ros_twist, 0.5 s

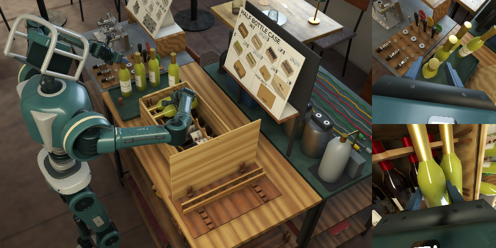R 553 -25 131, 6 54 -84, 10 84 54, 57. L 482 343 239, 66 27 -71, 38 -92 0, 55. Base. Camera -239 -1199 1483, 41 56 -72, 81 -59 0

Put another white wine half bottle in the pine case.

right_twist: {linear: {x: -0.001, y: 0.000, z: -0.024}, angular: {x: 0.01, y: 0.00, z: -0.02}}
right_gripper: {position: 0.072}
left_twist: {linear: {x: 0.009, y: 0.001, z: -0.025}, angular: {x: 0.01, y: 0.01, z: 0.00}}
left_gripper: {position: 0.016}
cmd_vel: {linear: {x: 0.000, y: 0.000}, angular: {z: 0.000}}
